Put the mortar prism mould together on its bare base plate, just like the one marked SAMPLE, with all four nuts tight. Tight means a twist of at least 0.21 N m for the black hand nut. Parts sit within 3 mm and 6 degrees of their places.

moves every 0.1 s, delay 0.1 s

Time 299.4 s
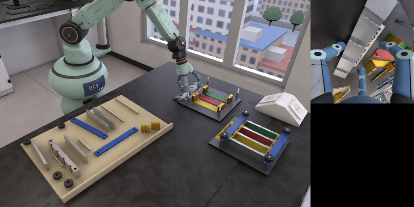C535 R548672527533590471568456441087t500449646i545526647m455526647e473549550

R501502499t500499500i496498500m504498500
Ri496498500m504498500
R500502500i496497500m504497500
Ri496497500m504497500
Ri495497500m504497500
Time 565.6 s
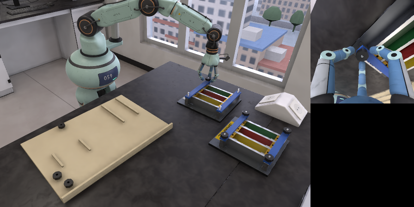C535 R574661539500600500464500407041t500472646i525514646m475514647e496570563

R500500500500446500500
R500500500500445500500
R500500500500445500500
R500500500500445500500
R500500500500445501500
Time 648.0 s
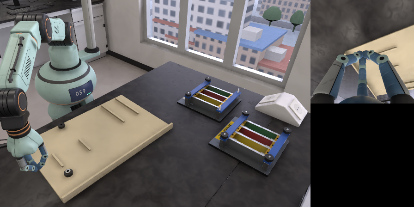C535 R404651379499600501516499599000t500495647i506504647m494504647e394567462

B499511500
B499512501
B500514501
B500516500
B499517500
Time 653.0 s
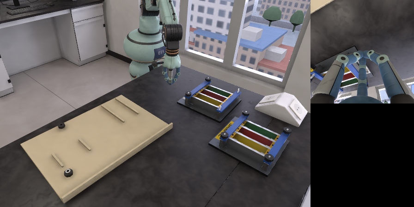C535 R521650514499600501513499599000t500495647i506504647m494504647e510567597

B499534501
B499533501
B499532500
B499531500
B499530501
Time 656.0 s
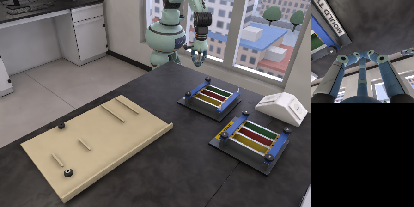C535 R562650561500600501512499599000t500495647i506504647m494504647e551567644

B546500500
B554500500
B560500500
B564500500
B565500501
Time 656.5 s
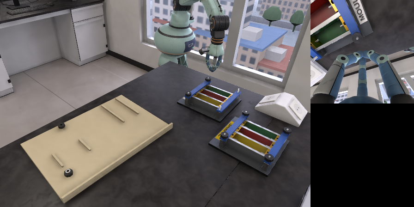C535 R582650544500600501512499599000t500495647i506504647m494504647e570567627

B562500501
B557500500
B549500500
B540500500
B531500500
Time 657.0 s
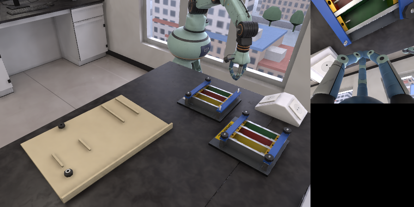C535 R608651523499600501512499599000t500495647i506504647m494504647e595567606

B519500500
hold
hold
hold
hold
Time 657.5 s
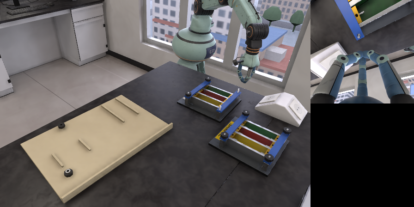C535 R614651517499600501512499599000t500495647i506504647m494504647e602567600

hold
hold
hold
hold
hold
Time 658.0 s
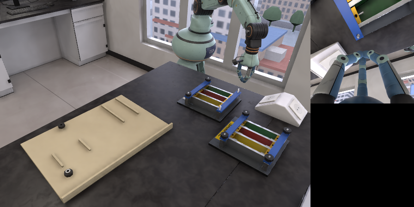C535 R614651518499600501512499599000t500495647i506504647m494504647e602567600

R500499500
R500493500
R499486499
R495479496500503500500
R491477493500505500500
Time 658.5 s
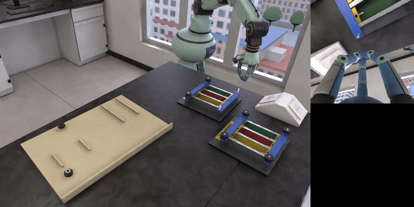C535 R614647517499600501512499599000t500495647i506504647m494504647e602566601

R485490487500501500500
R482507484500496500500
R487522488500496500500
R495528495
R500524500
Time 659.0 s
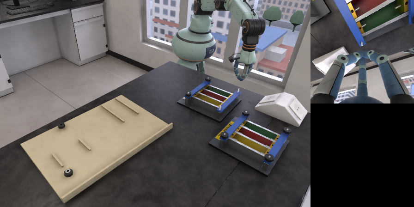C535 R607646511500600501512499599000t500495647i506504647m494504647e598575597

R501517501
R500510500
hold
hold
hold
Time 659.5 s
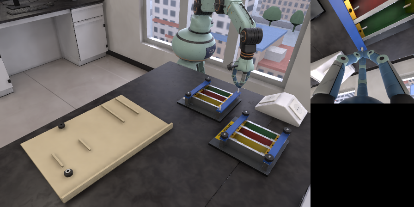C535 R607654511499600501512499599000t500495647i506504647m494504647e598578596

R500497500500505500500
R500494500500509500500
R500493500500502500500
R500494500500493500500
R500497500500493500500
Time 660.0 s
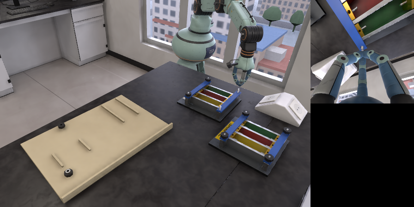C535 R607652511500600500516500599000t500495647i506504647m494504647e598577596

hold
hold
R500500500 B499500500
B493499500
B483499499
B470498498
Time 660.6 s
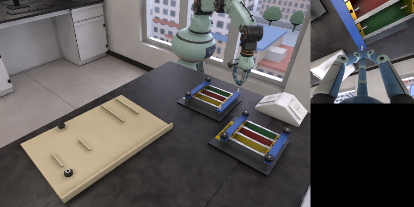C535 R607651512499600501511500599000t500495647i506504647m494504647e597576597

B458497498
B449496498
B443495498
B439495497
B438495497
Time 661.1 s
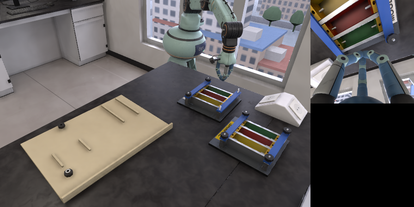C535 R586651526499600501512500599000t500495647i506504647m494504647e577577611

B438495497
B442495498
B449496498
B457497498
B467498498
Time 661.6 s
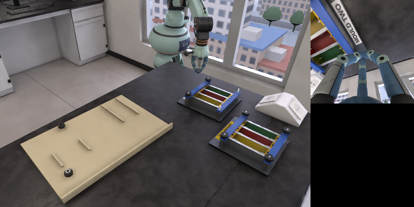C535 R557651545500600500513500599000t500495647i506504647m494504647e550577630

B479498499
B491499500
B499499500
B502498500
B501496500
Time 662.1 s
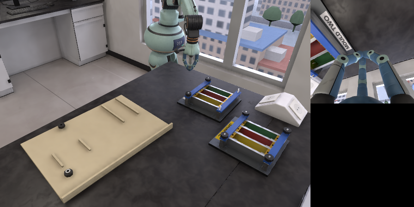C535 R549651551500600500514500599000t500495647i506504647m494504647e542576636

B499495500
B499493500
B499491500
B500490500
B500488500
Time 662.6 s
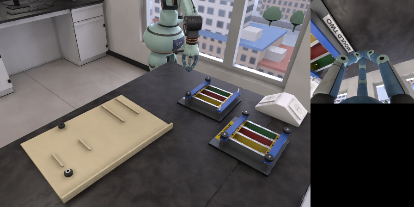C535 R547651548500600500514500599000t500495647i506504647m494504647e540577633

B500487500
B500486500
B500484499
B500482499
B500480500
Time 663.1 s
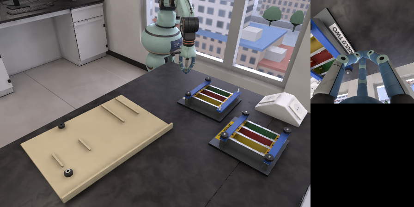C535 R542651543499600500514500599000t500495647i506504647m494504647e535576628

B500479500
B500478500
B500477500
B500476500
B500475500
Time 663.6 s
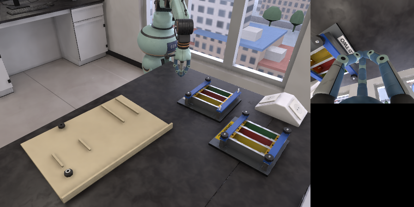C535 R534651534499600500514500599000t500495647i506504647m494504647e527576619

B500473499
B501472499
B501470500
B500469500
B500469500
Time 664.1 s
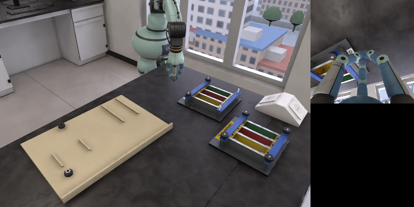C535 R524651522500600500514500599000t500495647i506504647m494504647e517576607

B500468499
B500467499
B500466500
B500465500
B500464500
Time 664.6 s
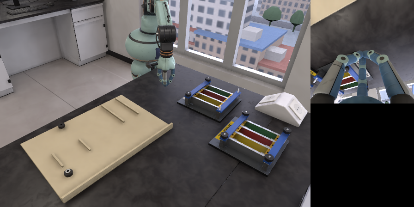C535 R512651509500600500514500599000t500495647i506504647m494504647e505576594

B500463499
B501462499
B501462500
B500462500
B500461500
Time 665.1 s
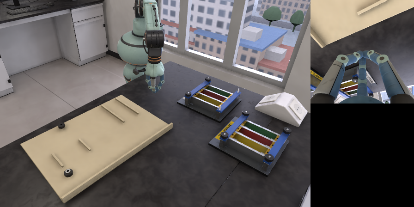C535 R498651493500600500514500599000t500495647i506504647m494504647e491576578

B500461499
B500460499
B500460499
B500459500
B501460500
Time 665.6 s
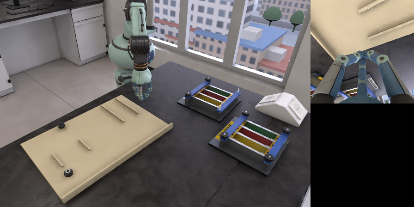C535 R483651477500600500514500599000t500495647i506504647m494504647e477576562

B501460500
B500460499
B500459499
B500459500
B500459500
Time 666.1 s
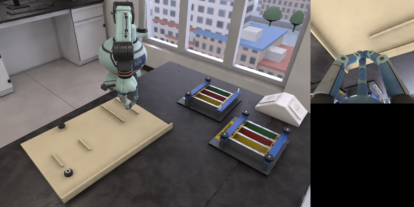C535 R468651460500600500515500599000t500495647i506504647m494504647e462576545

B500460499
B500460499
B501460500
B501460500
B500461499
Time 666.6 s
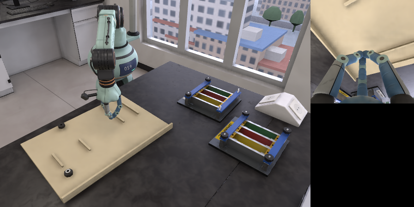C535 R453651444500600500515500599000t500495647i506504647m494504647e447576529

B500462499
B500462500
B500463500
B500463500
B500465499
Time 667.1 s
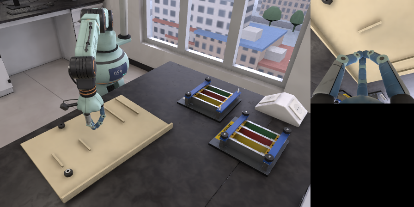C535 R439651428500600500515500599000t500495647i506504647m494504647e433576513

B500465499
B501466500
B501467500
B500467500
B500469499
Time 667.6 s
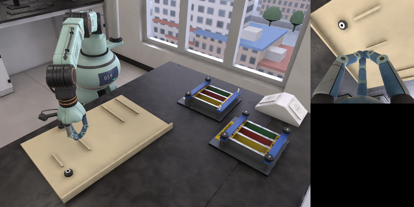C535 R426651413500600500515500599000t500495647i506504647m494504647e420576499

B500470499
B500471500
B500472500
B500473500
B500474500
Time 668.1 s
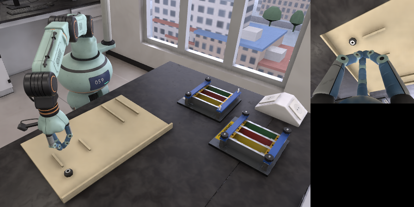C535 R415651401500600500515500599000t500495647i506504647m494504647e409576487

B500476500
B500477499
B500479499
B501480500
B501481500
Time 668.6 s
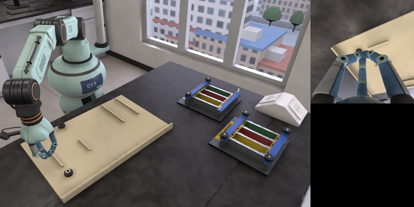C535 R405651391500600500515500599000t500495647i506504647m494504647e400576477

B500483500
B500484500
B500486500
B500488500
B500489500
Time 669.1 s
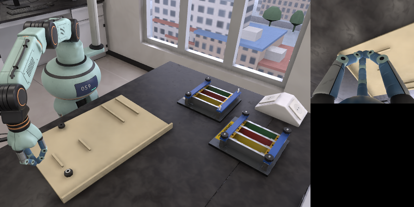C535 R399651384500600500515500599000t500495647i506504647m494504647e394577470

B500490500
B500492500
B500493500
B500495500
B500497500
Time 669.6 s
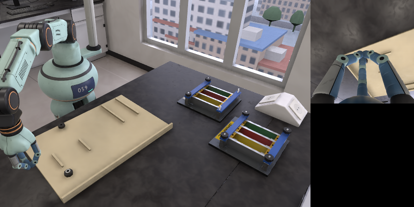C535 R396651381500600500515500599000t500495647i506504647m494504647e390577466

hold
hold
R500499500500501500500
R502498501500507500500t500509495i489492492m511493493
R503496502500514500500t500497498i500499497m500499497
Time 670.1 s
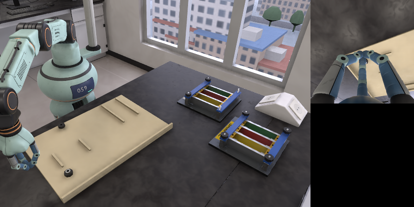C535 R396651380500600500516500599000t500495647i506504647m494504647e390577466

R506495503500523500500t500485500i511505499m489506499
R508496504500531500500t500481501i514508500m486508500
R509497505500537500500t500486500i513507501
R509498505500540500500
R510497505500542500500
